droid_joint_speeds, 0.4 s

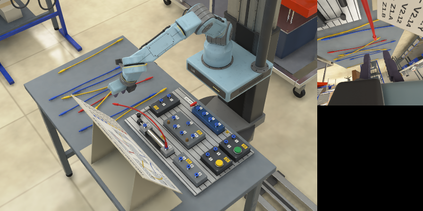R joints -34 42 -36 70 -21 78 -108, 675 80 203, 18 -37 -91, 98 8 16, 28. Torso joints 455. Base. Camera 1206 1144 1398, -37 -56 -74, -80 60 -5

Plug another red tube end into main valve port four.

[0.08, 0.10, 0.04, 0.04, 0.07, -0.21, 0.03, 0.61, 0.000, 0.000, 0.000, 0.000]
